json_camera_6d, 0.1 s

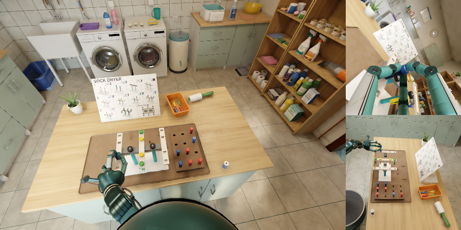R -254 174 687, -15 -67 73, 84 -48 -27, 13, tips 0 -14 151, 13 8 151, -13 7 151. Base. Head 5 49. Camera 1735, 0 -66 -75
{"arm": {"position": [-0.254, 0.174, 0.687], "rotation": [-0.523, -0.569, -0.634, 0.839, -0.476, -0.265], "gripper": 0.013, "thumb": [0.000, -0.014, 0.151], "index": [0.013, 0.008, 0.151], "middle": [-0.013, 0.007, 0.151]}, "base": [0.000, 0.000, 0.000], "head": [0.080, 0.853]}

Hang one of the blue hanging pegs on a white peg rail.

{"arm": {"position": [-0.253, 0.179, 0.693], "rotation": [-0.524, -0.570, -0.633, 0.838, -0.476, -0.266], "gripper": 0.000, "thumb": [-0.001, 0.007, 0.138], "index": [-0.011, -0.007, 0.134], "middle": [0.011, -0.011, 0.132]}, "base": [0.000, 0.000, 0.000], "head": [0.081, 0.854]}
